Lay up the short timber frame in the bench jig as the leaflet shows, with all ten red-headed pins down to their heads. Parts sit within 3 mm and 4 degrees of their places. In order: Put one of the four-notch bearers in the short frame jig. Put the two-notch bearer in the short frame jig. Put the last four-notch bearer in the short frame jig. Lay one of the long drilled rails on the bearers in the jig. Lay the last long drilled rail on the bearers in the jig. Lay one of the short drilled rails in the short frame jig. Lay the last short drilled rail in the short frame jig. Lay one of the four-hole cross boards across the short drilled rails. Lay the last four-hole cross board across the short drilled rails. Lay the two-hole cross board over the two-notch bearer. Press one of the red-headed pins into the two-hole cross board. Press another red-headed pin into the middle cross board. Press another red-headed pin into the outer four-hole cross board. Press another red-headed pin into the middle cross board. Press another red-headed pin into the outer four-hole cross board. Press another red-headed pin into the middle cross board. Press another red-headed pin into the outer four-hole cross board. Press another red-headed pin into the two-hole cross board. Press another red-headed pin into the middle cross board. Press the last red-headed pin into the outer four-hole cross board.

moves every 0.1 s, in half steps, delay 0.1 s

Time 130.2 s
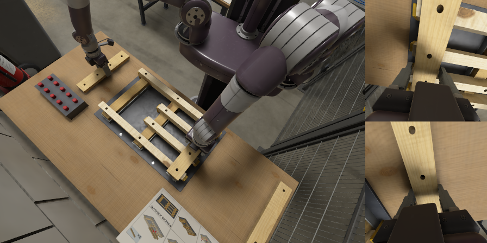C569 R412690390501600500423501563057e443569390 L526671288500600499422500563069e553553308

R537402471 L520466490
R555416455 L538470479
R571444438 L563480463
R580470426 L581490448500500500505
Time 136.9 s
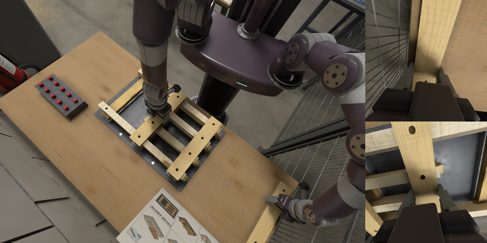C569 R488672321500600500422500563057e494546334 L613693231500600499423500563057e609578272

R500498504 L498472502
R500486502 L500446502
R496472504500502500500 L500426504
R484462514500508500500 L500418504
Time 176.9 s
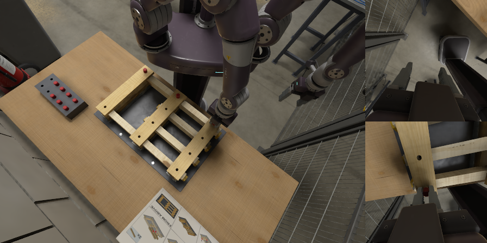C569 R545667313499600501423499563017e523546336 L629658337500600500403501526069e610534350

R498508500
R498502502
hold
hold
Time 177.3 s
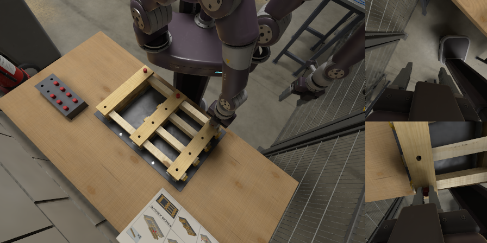C569 R545668313499600500423499563017e523548335 L629657337500600500403501526069e610534350

R498502502500500500515
R498500502
hold
hold
R498490500
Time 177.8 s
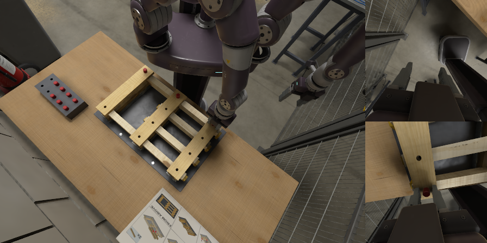C569 R545668313499600500423499563032e523548335 L629658337500600500403500526069e610534350

R498478500
R490468504500502500500
R474464511500504500500
R446470517500510500500
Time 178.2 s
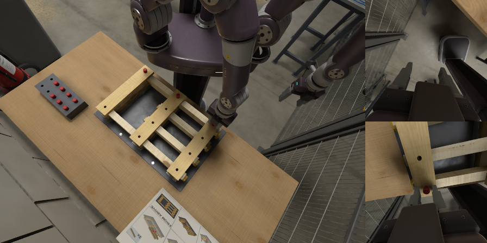C569 R545665313499600500423499564032e522545336 L629658337500600500403500526069e610534350

R416482524500518500500
R397492528500522500500
R389498530500522502500
R389500530500522502500
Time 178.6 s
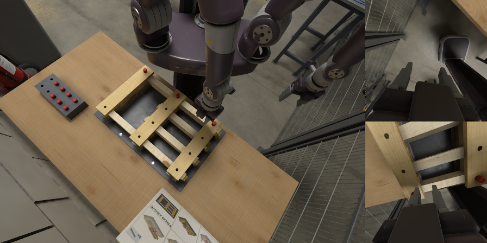C569 R526660318500600500432500573032e509537339 L629657337500600500403500526069e610534350

R389500532502522502500
R391500532500522502500
R391502532500522502500
R389502532500524502500
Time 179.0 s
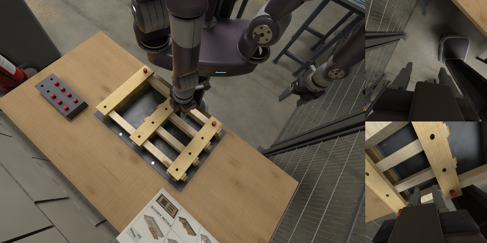C569 R507660323500600500443500582032e499535339 L629658337500600500403500526069e610534350

R389500530500524502500e422498518 Le502500500
R389500530502522502500
R389498530502522500500
R391496528500522500500
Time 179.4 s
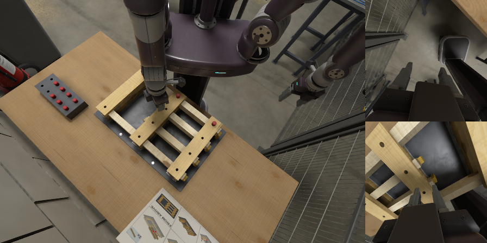C569 R484661330500600500457500590032e484534339 L629658337500600500403500526069e611534350

R391494526500522500500
R389492524500522502500
R387492526502524502500
R387492526502524502500
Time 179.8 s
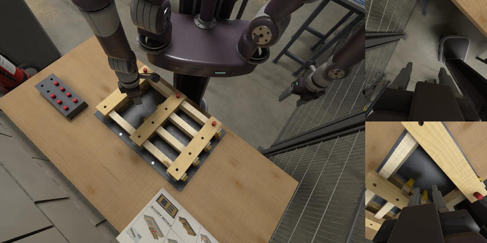C569 R462662336502600500472501596032e463534340 L629657337500600500403500526069e611534350

R387492524502522504500
R385492525500522504500
R385490527500522502500
R383492527500522502500
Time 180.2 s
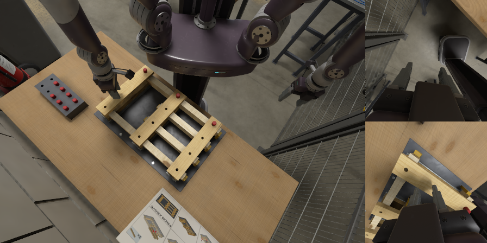C569 R438662343501600500491500600032e440535348 L629657337500600500403500526069e611534350

R380490523500522500500
R385494527498522500500
R391500532500524502500
R389500532502524504500
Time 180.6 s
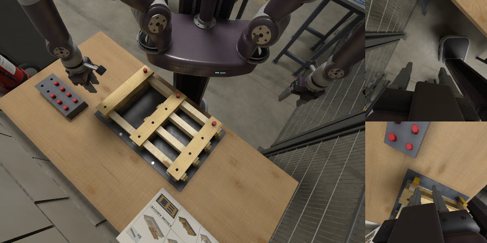C569 R417661348502600500505500600032e433536356 L629657337500600500403500526069e611534350

R389500530502522502500
R389502530502522502500
R389500530502522502500
R391506530500522502500
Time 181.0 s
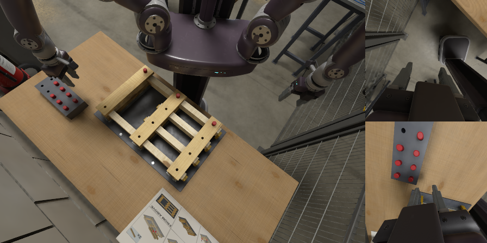C569 R394661354502600500521500598032e425542363 L629657337500600500403501526069e611534350

R393514530500522502500
R405534526500520502500
R422560520502516502500
R450574513502510502500
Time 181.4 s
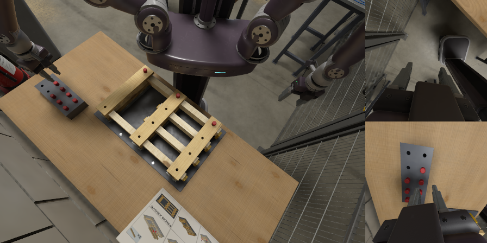C569 R372665360502600499536500593032e415554367 L629657337500600500403501526069e611534350

R476572507500506504500
R492556502
R500538502
R502520502
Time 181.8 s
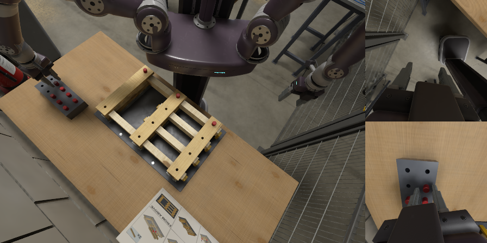C569 R365679361502600500541499591032e408567368 L629657337501600500403501526069e611534350

R502508500
hold
R500498500
R500498500500500500469
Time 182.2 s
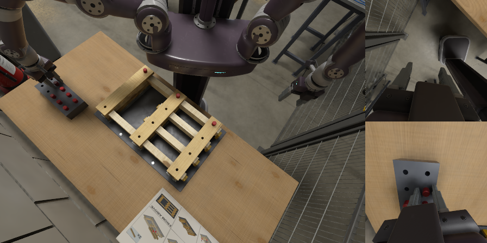C569 R365682361501600500541500591032e407569368 L629657337501600500403501526069e611534350

hold
hold
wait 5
R504498500
hold
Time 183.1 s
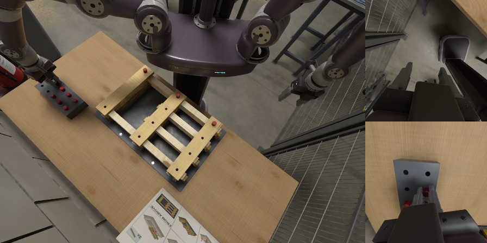C569 R365682361501600500541500591017e407569368 L629657337501600500403501526069e611534350

hold
hold
R502482500
R502460500
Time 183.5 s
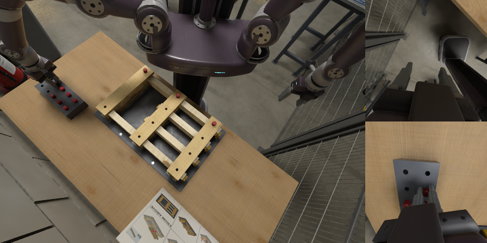C569 R365681361501600500541500591017e407568368 L629657337501600500403501526069e611534350

R504428500
R510406498
R530400493
R556410487
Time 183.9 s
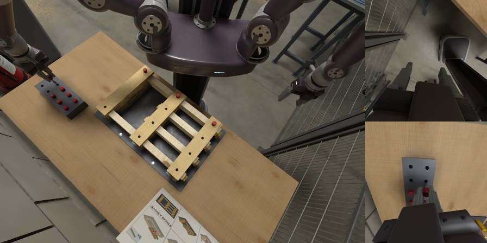C569 R367667361500600500541500591017e411559368 L629657337501600500403501526069e611534350

R582434480
R599460474
R609480474
R613490472
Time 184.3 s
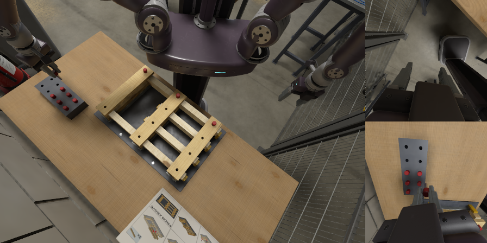C569 R384655357500600500541500591017e423543366 L629657337501600500403501526069e611534350

R613494472
R613494472
R613494474
R613494474
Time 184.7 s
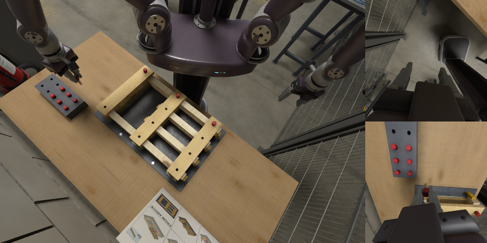C569 R407653351500600500541500591017e435534362 L629657337501600500403501526069e611534350

R611494472
R611494472e562482479
R611494474
R613494474
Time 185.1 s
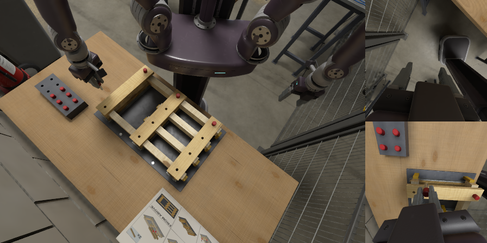C569 R430652345500600500541500591017e447528357 L629658337501600500403501526069e610534350

R613494474
R613494474
R611494472
R611494472
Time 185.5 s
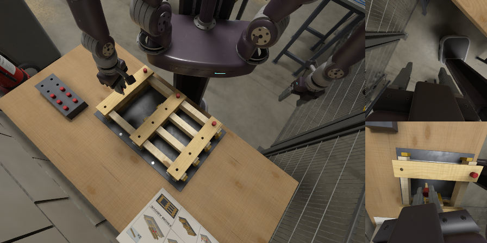C569 R453651339499600501541500591017e461526353 L629657337501600500403501526069e610534350

R611494474
R611492474
R609494474
R605496474
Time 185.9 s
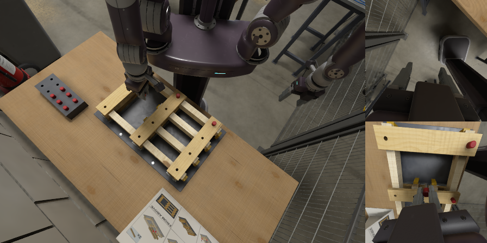C569 R475650334498600501541500591017e477525352 L629657337501600500403501526069e610534350

R590502478
R572506484
R548510489
R526510495
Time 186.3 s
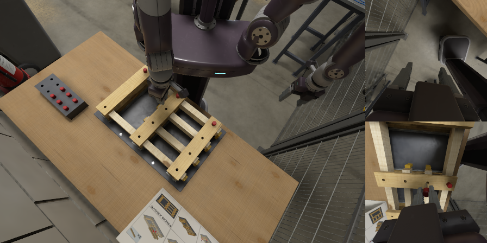C569 R493651329499600501541500591017e489526348 L629658337500600500403501526069e610534350

R510508498
hold
hold
hold
